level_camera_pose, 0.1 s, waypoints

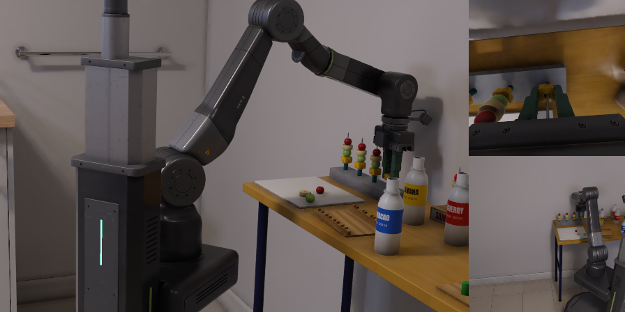R 417 467 1904, 0 100 0, 40 -1 -91, 24. Base. Camera 1352, 1 22 98, 100 -4 0
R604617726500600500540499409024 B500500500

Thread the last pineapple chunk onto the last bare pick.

R604616726500600500540499409019 B501500500
